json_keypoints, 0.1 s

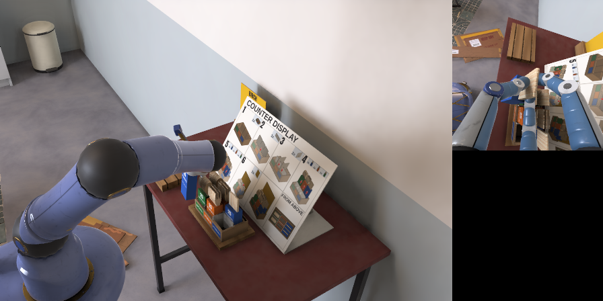R 493 30 1029, 32 70 -64, 87 -48 -9, 10, tips 0 -5 145, 14 11 148, -13 12 148. Base. Camera -109 -731 1812, 55 57 -61, 72 -69 1
{"arm": {"points": [454.9, -53.5, 1105.9, 479.9, 37.5, 1030.3, 506.3, 23.1, 1027.7], "thumb": [0.0, -4.5, 145.3], "index": [13.5, 10.7, 147.8], "middle": [-12.9, 12.0, 147.9]}, "base": [0.0, 0.0, 0.000]}

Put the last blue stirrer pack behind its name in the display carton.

{"arm": {"points": [438.4, -110.7, 1101.8, 465.7, -18.7, 1029.0, 483.9, -27.0, 1028.1], "thumb": [0.0, 15.1, 132.8], "index": [4.6, -8.1, 139.1], "middle": [-4.2, -6.8, 139.4]}, "base": [0.0, -0.1, 0.000]}
